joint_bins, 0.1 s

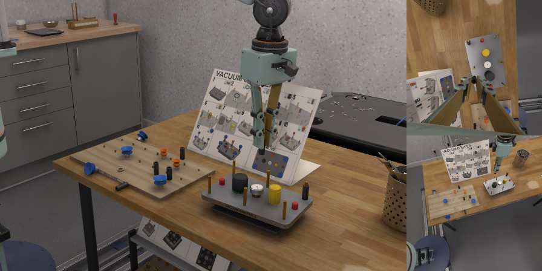R joints -26 62 68 0 51 41, 905 438 186, -2 0 -100, -26 -97 1, 15. Torso joints 252. Base. Camera 1532 -523 650, -61 70 -37, 75 66 0

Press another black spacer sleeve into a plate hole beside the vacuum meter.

129 131 124 128 129 127 12 128 128 128 128
